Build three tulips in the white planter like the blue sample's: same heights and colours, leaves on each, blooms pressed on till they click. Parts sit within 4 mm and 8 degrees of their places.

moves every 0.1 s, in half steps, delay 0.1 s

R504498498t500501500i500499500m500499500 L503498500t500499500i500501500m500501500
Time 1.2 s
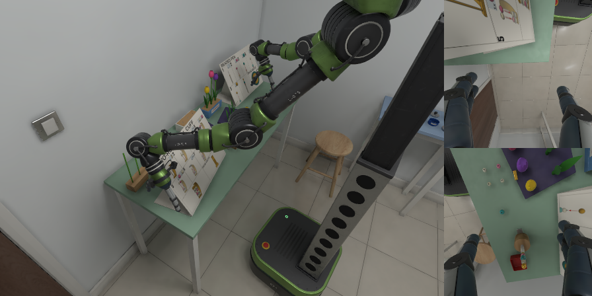C543 R569700598500600500422500563126t500425646i512574647m488574647e607615545 L452700389500600500578500437126t500575645i512426647m488426647e523626403

R499514489508500506500t500509500i500491500m500491500 L490484502499504504500t500491500i500509500m500509500
R495538475518500515500t500512500i500488500m500488500 L472464505497508510500t500488500i500512500m500512500
R492558454531500526500t500511500i500489500m500489500 L450438513493516518500t500489500i500511500m500511500
R493562437540500536500t500510499i500490499m500490499 L436418520491522524500t500489500i500511500m500511500
R499550423548498542500t500511500i500489500m500489500 L431404533488528527500t500489500i500511500m500511500
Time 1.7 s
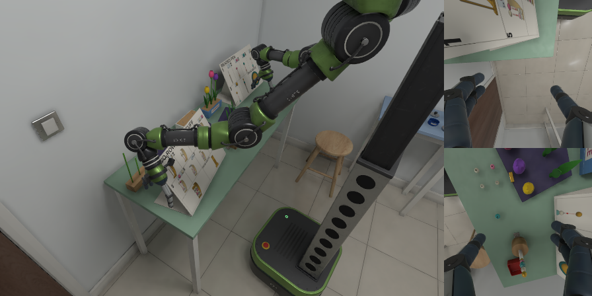C543 R567707593489599513423483562104t500439646i512560647m488560647e615628532 L445692391493600497573504432105t500562646i512440647m488440647e523626404

R506528411551496548500t500511500i500489500m500489500 L433396546487532531500t500489500i500511500m500511500
R514500405553492552500t500512500i500488500m500488500 L440396562487536531500t500489500i500511500m500511500
R522468399553492555500t500511500i500489500m500489500 L453398578488538529500t500489500i500511500m500511500
R532440396550490555500t500511500i500489500m500489500 L470406592490540525500t500489500i500511500m500511500
R537418396547492552500t500511500i500488500m500488500 L487416606491542524500t500489500i500511500m500511500
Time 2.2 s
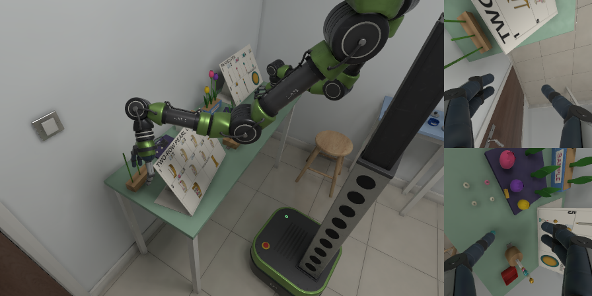C543 R569707575457579544435439545071t500455646i512543647m488543647e643645497 L433672403472596494553510416072t500545646i512456647m488456647e525627411

R543402398541492550500t500512500i500488500m500488500 L506430614492546519500t500493499i500505499m500505499
R545392405536492548500t500512500i500488500m500488500 L524444621493548518500t500498500i500502500m500502500
R549386410531492544500t500502500i500498500m500498500 L538458626494548513500t500493499i500506499m500506499
R549382416526494540500t500512497i500490498m500490498 L553472627495548512500t500484497i500513498m500513498
R549382419523496538500t500505500i500495500m500495500 L565482625496548507500t500496500i500503500m500503500
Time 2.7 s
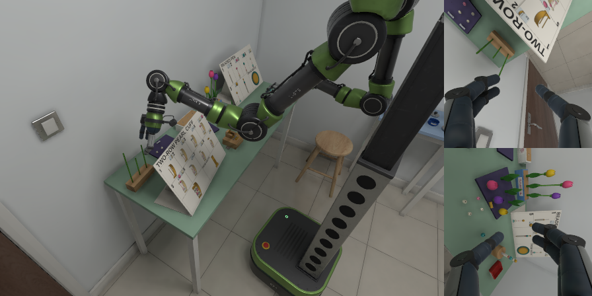C543 R577685556434548558457413524046t500468645i512531647m488531647e672642472 L436661428460592501522510403050t500533645i512466646m488466646e534632419

R551380423519496537500t500512497i500491498m500491498 L576492621496550505500t500505501i500497501m500497501
R551380426516496534500t500500501i500499501m500499501 L585500617496550502500
R552378429513496534500 L594508612496550499500
R548384436511498530500 L599514606496550499500t500502500
R542398446507498526500 L606520598497550497500
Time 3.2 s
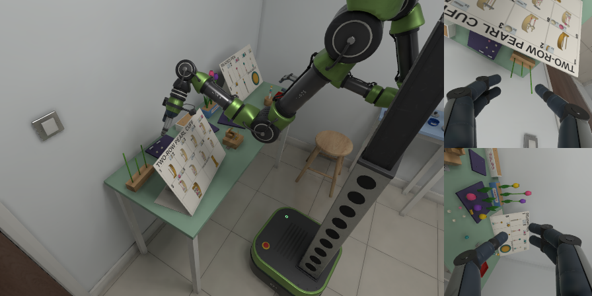C543 R587661541424525560478403513036t500474645i512526647m488526647e694628457 L453661452461591511487507401057t500538646i512464647m488464647e548638423

R532424462505500519500 L611524592497548495500
R519456477 L613528586497548495500
L618530580495550493500
R503494497 L620534574495550493500
L622536566495550491500
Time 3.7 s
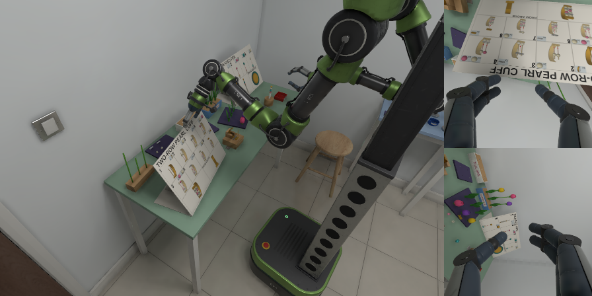C543 R591651536423518561486402511036t500473645i512526647m488526647e701622453 L476667469469593520455505411057t500538646i512464647m488464647e562643421

L623536558495550491500
L625536550495548491500
L626538545495550491500
L627540538493548489500
L625540534493550489500
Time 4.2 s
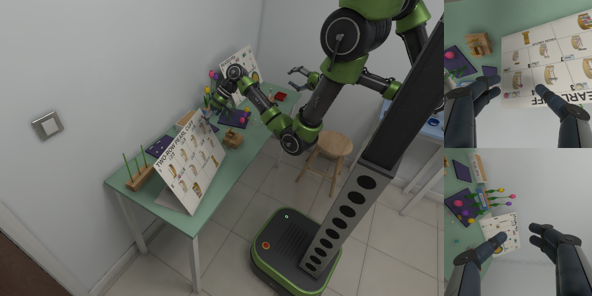C543 R591651536423518561486402511036t500473645i512526647m488526647e701622453 L501675480483596524428505431057t500538646i512464647m488464647e574645414

L625540528493548489500
L624540523493550489500
L622542519492550491500
L619542516492550491500
L618542512492548491500
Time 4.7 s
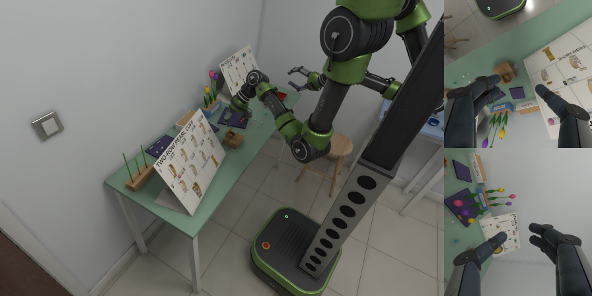C543 R591651536423518561486402511036t500473645i512526647m488526647e701622453 L526683485497598522409506459057t500538646i512464647m488464647e581646405

L614542509493548489500
L612544510495548491500
L609544513495550491500
L601542514495546493500
L587536515495540493500
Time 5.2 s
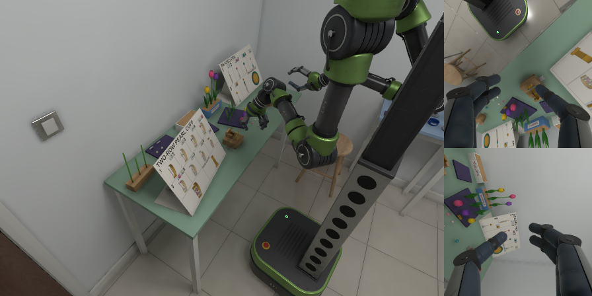C543 R591651536423518561486402511036t500473645i512526647m488526647e701622453 L549692488509598516401511491057t500538646i512464647m488464647e583646398

L562526513497530495500
L538516508
hold
L504502501501502498500
hold
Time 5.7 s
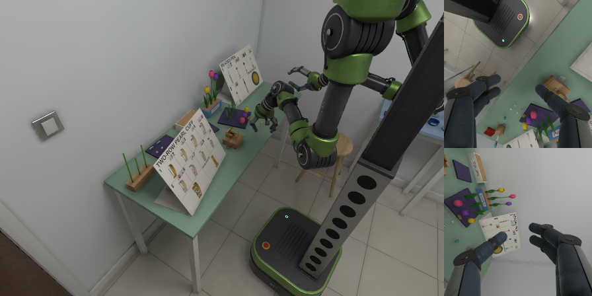C543 R591651536422518561486402511036t500473645i512526647m488526647e701622453 L557696490513598513401513504057t500538646i512464647m488464647e582646397

hold
hold
hold
B502499500
B507495501
B516490503
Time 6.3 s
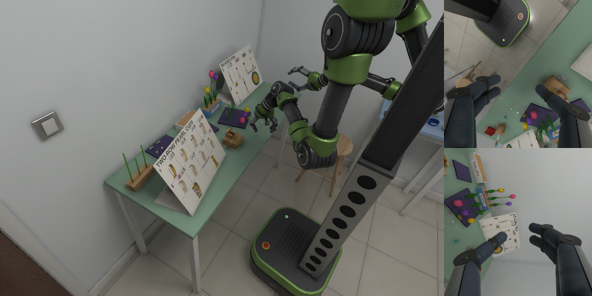C543 R591651536422518561486402511036t500473645i512526647m488526647e701622454 L557696490513598513401513504057t500538646i512464647m488464647e582646398

B525484506
B534478507
B542473508
B548469509
B553466511
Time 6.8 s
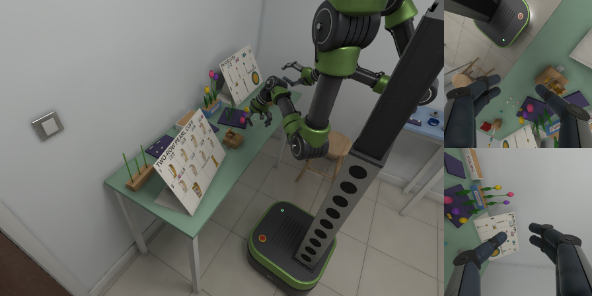C543 R583651553421518559486402511036t500473645i512526647m488526647e693622476 L550696506513598514401513502057t500538646i512464647m488464647e576646417

B557464512
B560462513
B561461512
B561461512
L500500500 B559463512
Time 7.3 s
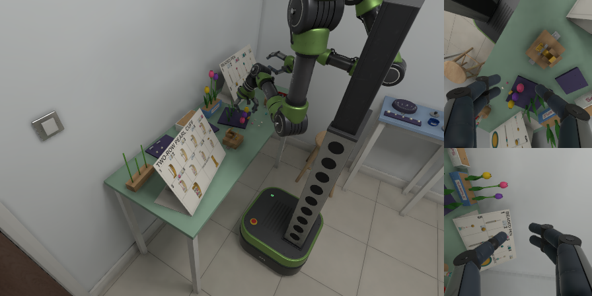C543 R566651584419518556485402510036t500473645i512526647m488526647e680622513 L536696536512598514401513498057t500538646i512464647m488464647e565646449

B556465512
B551468510
B544472509
B537476507
B529481506
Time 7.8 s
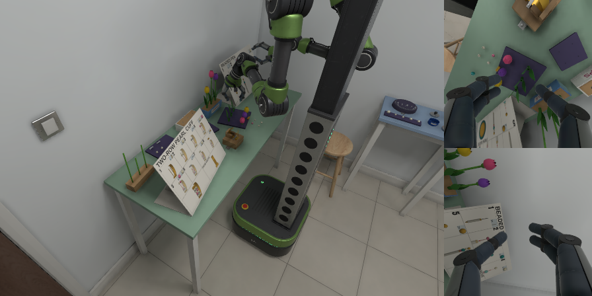C543 R550651612417518552485402510036t500473645i512526647m488526647e668622542 L521696562512598514401513494057t500538646i512464647m488464647e555646474

B521487504
B511493503
hold
hold
hold
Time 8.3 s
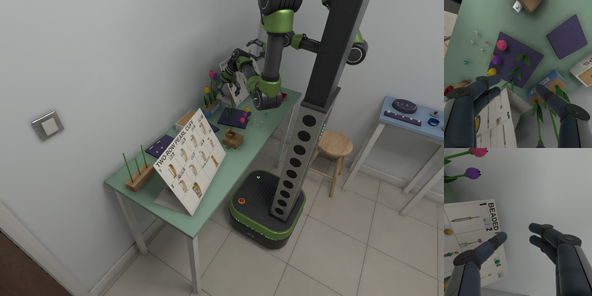C543 R546651619416518551485402510036t500473645i512526647m488526647e665622549 L517696569512598514401513493057t500538646i512464647m488464647e553646479

hold
hold
hold
hold
hold
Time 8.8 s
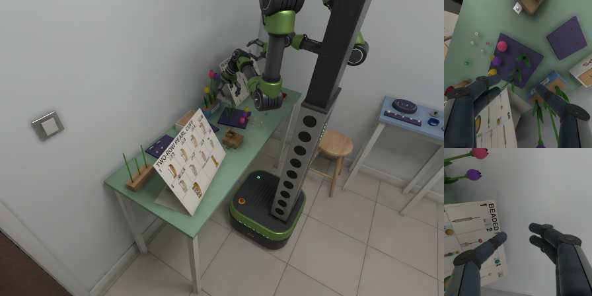C543 R546651619416518551485402509036t500473645i512526647m488526647e665622549 L518696569512598515401513493057t500538646i512464647m488464647e553646480

hold
hold
L500522497
L501546499
L501578499
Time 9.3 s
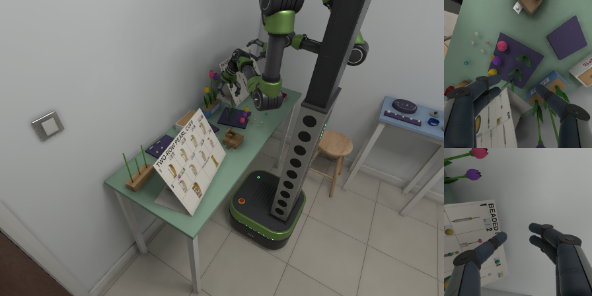C543 R546651619416518552485402509036t500473645i512526647m488526647e665622549 L518697569512598515401513493057t500538646i512464647m488464647e553646479

L501594499
L500594497
L500578497
L500548497
hold
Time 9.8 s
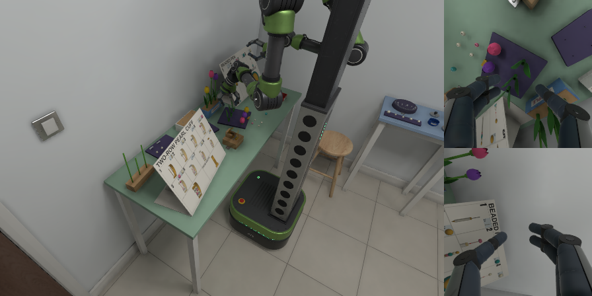C543 R546651619416518551485402509036t500473645i512526647m488526647e665622549 L518714569512598514401513493057t500538646i512464647m488464647e553646480

hold
hold
hold
L499522499
L499546499
L497570497
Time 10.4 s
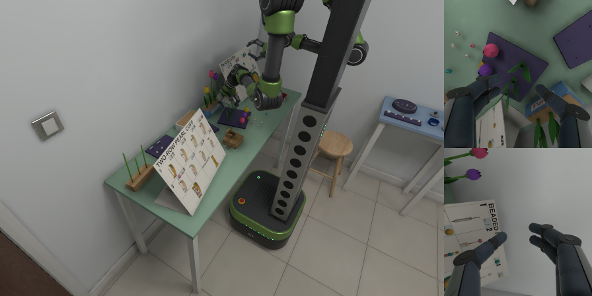C543 R546651619416518551485402509036t500473645i512526647m488526647e665622549 L518717568512598515401513493057t500538646i512464647m488464647e553646480

L499578499
L500578497501500501500
L501568499
L501548499
hold
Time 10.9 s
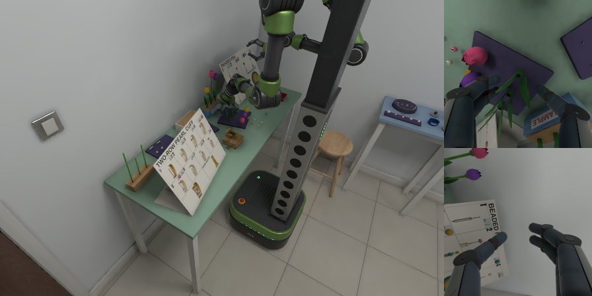C543 R546651619416518552485402509036t500473645i512526647m488526647e665622549 L517732568511598515401513493057t500538646i512464647m488464647e552646484

hold
hold
hold
Lt500492500i500509500m500509500
Lt500488500i500512500m500512500
Lt500488500i500512500m500512500
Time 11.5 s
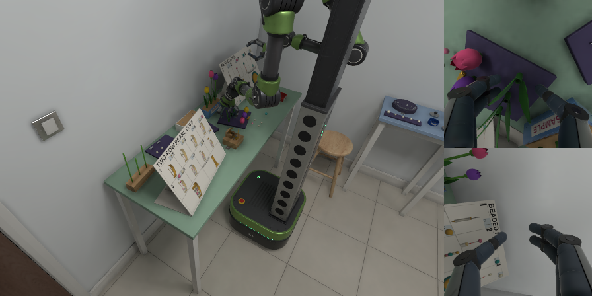C543 R546651619416518551485402509036t500473645i512526647m488526647e665622549 L517734568511598515401512493045t500532646i512469647m488469647e552646484

Lt500487500i500513500m500513500
Lt500487500i500513500m500513500
Lt500493500i500506500m500506500
Lt500495499i500504499m500504499
Lt500496500i500504500m500504500
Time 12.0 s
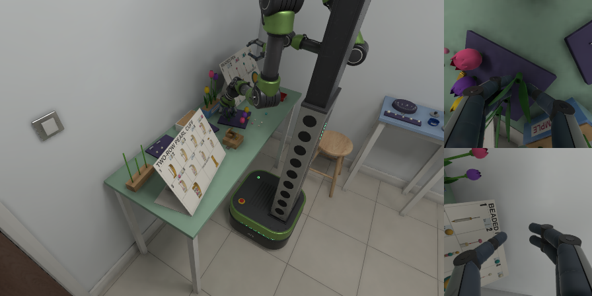C543 R546651619416518551485402509036t500473645i512526647m488526647e665622549 L518734568511598515401512493017t500517646i512483647m488483647e552646484

Lt500497499i500503499m500503499
Lt500495498i500505498m500505498
Lt500494497i500505498m500505498
Li500505498
Lt500496499
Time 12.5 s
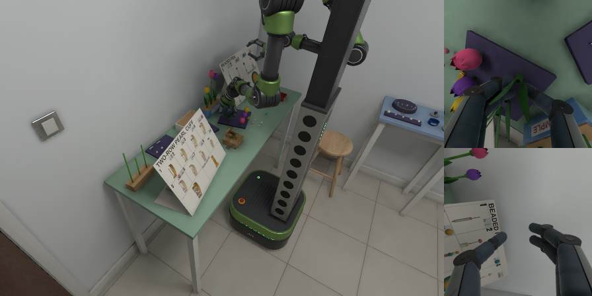C543 R546651619416518551485402509036t500473645i512526647m488526647e665622549 L518734568511598515401512493009t500513644i512485646m488489645e552646484

Li500506498
hold
hold
L490476496
L476452490500502500500
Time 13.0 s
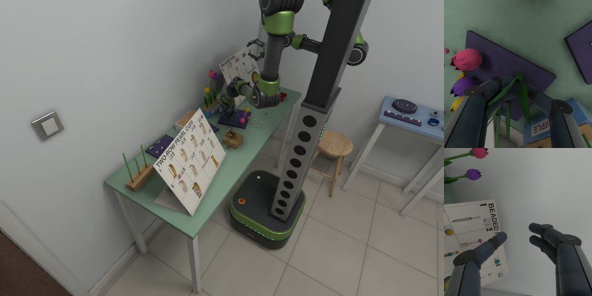C543 R546651619416518551485402509036t500473645i512526647m488526647e665622549 L517734568511598515401512493008t500513645i512485646m488490645e552646484

L444436479500506500500
L410434467500510500500
L385438461500516500500
L371442458500518500500
L367446459499520501500
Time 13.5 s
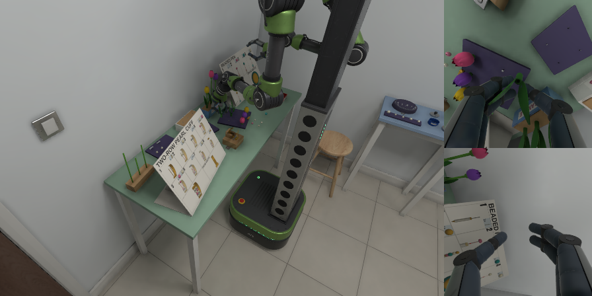C543 R546651619416518551485402509036t500473645i512526647m488526647e665622549 L501721562513598514401513501008t500513645i512485646m488490645e554646482

L365450460499520501500
L365454463500518503500
L362460466500514503500
L361470467500510503500
L359482469499508501500
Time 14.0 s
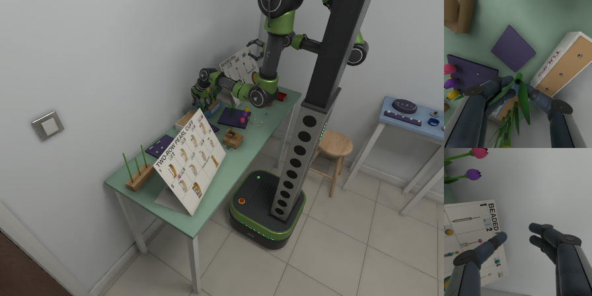C543 R546651619416518551485402509036t500473645i512526647m488526647e665622549 L473712555514598513402513512008t500513645i512485646m488490645e547646490

L364506467
L373530466
L406548471
L441552479
L473540487500498503500
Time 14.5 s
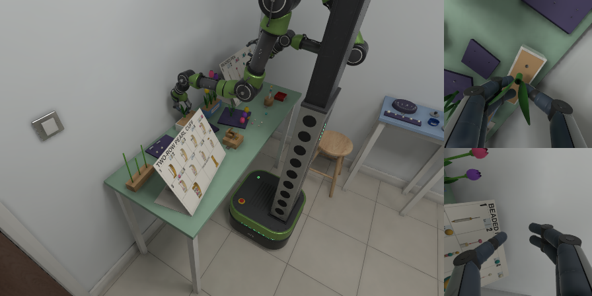C543 R546651619416518551485402509036t500473645i512526647m488526647e665622549 L450718550515598512402513514008t500513645i512485646m488490645e532643498

hold
hold
hold
hold
hold
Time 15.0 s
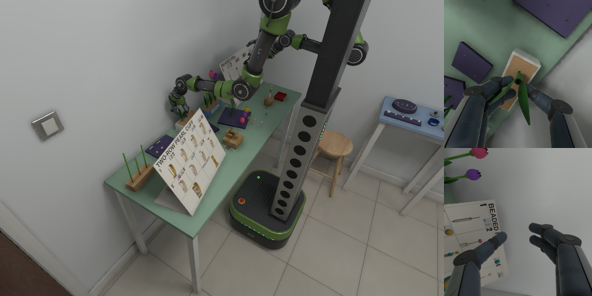C543 R546651619416518551485402509036t500473645i512526647m488526647e665622549 L449721549514598512402512513008t500513645i512485646m488490645e531643498

L501508499500498500500
L503514497500496500500
L504518496
L503514497
hold
hold
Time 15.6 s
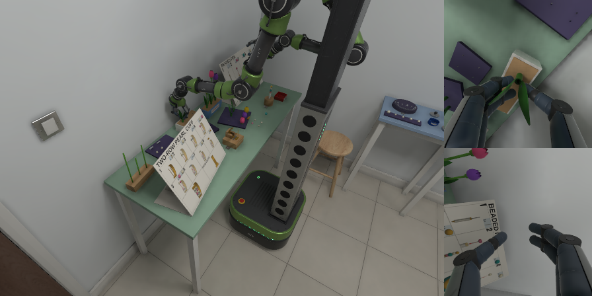C543 R546651619416518551485402509036t500473645i512526647m488526647e665622549 L449723549514598512401512512008t500513645i512485646m488490645e531643498

hold
hold
L503500500
Lt500497499i500505499
Lt500499500i500502500
Lt500501500i500499500m500499500
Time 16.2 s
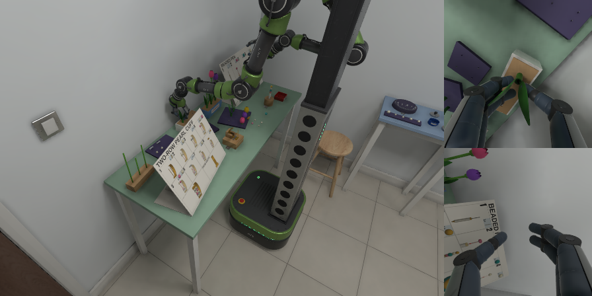C543 R546651619416518551485402509036t500473645i512526647m488526647e665622549 L449724549514598512401512512008t500513645i512485646m488490645e531643498

Lt500502500i500498500m500498500
Lt500504500i500496500m500496500
Lt500505500i500496500m500495500
Lt500513500i500488500m500486501
Lt500520501i500481500m500478502
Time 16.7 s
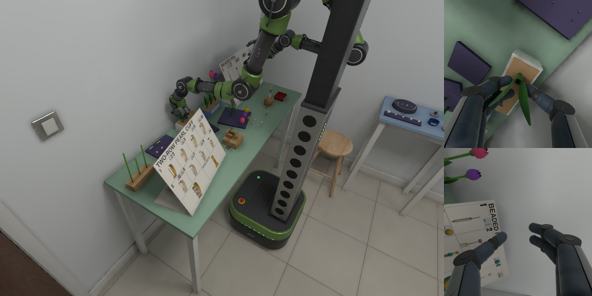C543 R546651619416518551485402509036t500473645i512526647m488526647e665622549 L449724549514598512401512512017t500518645i512481647m488486645e531643498

Li500484500m500480502
Lm500486501
Lt500505500
hold
L500494500
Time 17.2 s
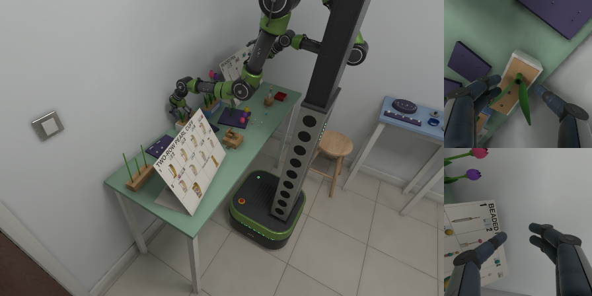C543 R546651619416518551485402509036t500473645i512526647m488526647e665622549 L449724549514598512401512512056t500537646i512464647m488464647e531643498

L500472500
L501448499
L501424499
L504412499
L513404505
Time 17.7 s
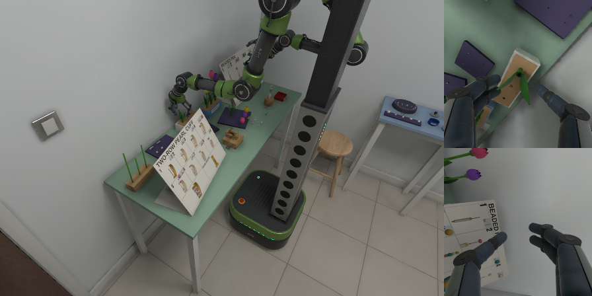C543 R546651619416518551485402509036t500473645i512526647m488526647e665622549 L449714549513598512401512511057t500537646i512464647m488464647e533644497

L528404512
L563420528500498500500
L597442543501496499500
L622470552503490497500
L633488555506486494500
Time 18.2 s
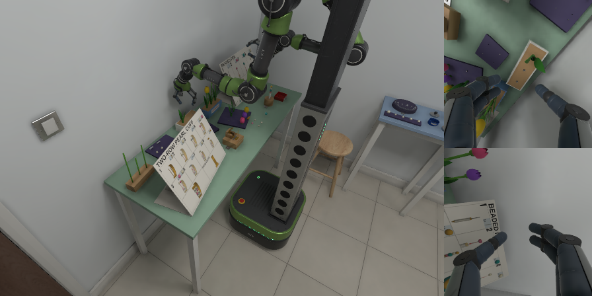C543 R546651619416518552485402509036t500473645i512526647m488526647e665622549 L461699555513598513401512510057t500538646i512464647m488464647e541645494

L636506558509480495500
L634516560513478493500
L632526562516478493500
L627532564517480492500
L623538568517484492500
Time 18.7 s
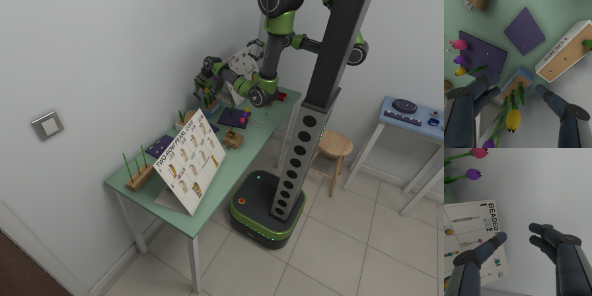C543 R546651619416518552485402509036t500473645i512526647m488526647e665622549 L488702567514596523401515497057t500538646i512464647m488464647e551646487

L621540572517488492500
L619542578516492493500
L616542580514496495500
L613542586510500496500
L606540590506504497500
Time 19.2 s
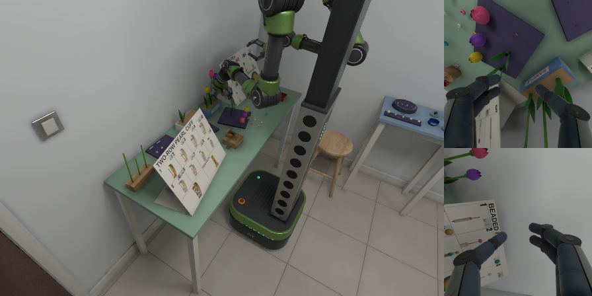C543 R546651619416518552485402509036t500473645i512526647m488526647e665622549 L512711583516593533402519492057t500538646i512464647m488464647e551646486

L592534584
L573526571501504499500
L546514545
L524506522
hold
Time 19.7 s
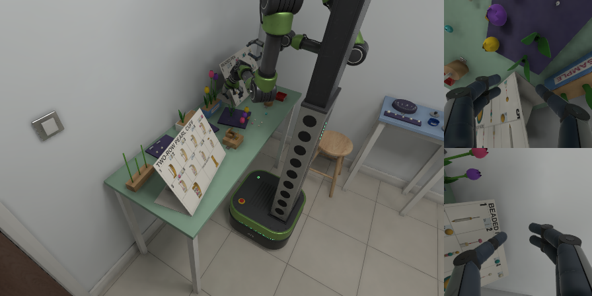C543 R546651619416518551485402510036t500473645i512526647m488526647e665622549 L526716596517593534402520495057t500538646i512464647m488464647e549646495

hold
hold
hold
hold
L500522497500502500500
L499544496
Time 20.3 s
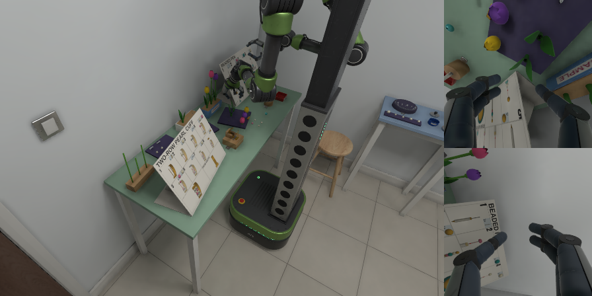C543 R546651619416518551485402509036t500473645i512526647m488526647e665622549 L526716596517593534402520495057t500538646i512464647m488464647e549646495

L499568496
L499578496
L500578497501500501500
L500570497
L501546499
